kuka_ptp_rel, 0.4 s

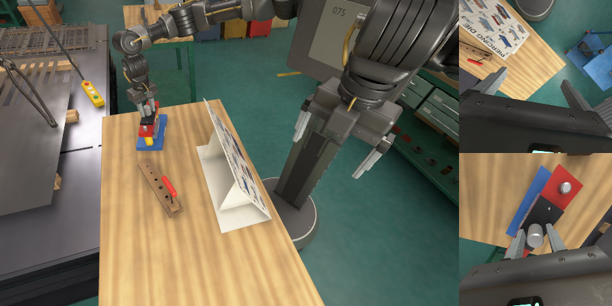R joints 50 60 -51 62 -84 -18 173, 475 -592 984, 0 0 -100, 100 3 0, 43. L joints 122 17 -102 97 -84 31 168, 510 132 1336, 0 0 -100, 0 100 0, 110. Torso joints 937. Base. Camera 844 169 1635, -52 -40 -76, -67 74 6

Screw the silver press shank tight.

R: PTP_REL {A1 0.03, A2 0.03, A3 -0.04, A4 -0.33, A5 0.11, A6 0.07, A7 -0.36}
